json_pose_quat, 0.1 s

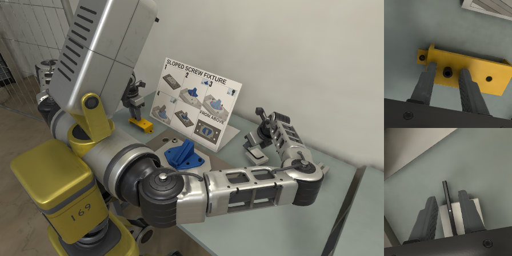R 562 -155 54, 18 47 -87, 93 -36 0, 30. L 387 365 44, 0 0 -100, 1 -100 0, 32. Base. Camera -119 -455 713, 58 52 -63, 66 -75 -1
{"right": {"position": [0.562, -0.155, 0.054], "rotation": [0.146, -0.797, -0.545, -0.214], "gripper": 0.030}, "left": {"position": [0.387, 0.365, 0.044], "rotation": [0.002, 1.000, 0.006, -0.001], "gripper": 0.032}, "base": [0.000, 0.000, 0.000]}

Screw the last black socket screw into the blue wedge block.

{"left": {"rotation": [0.002, 1.000, 0.010, -0.001], "gripper": 0.000}}
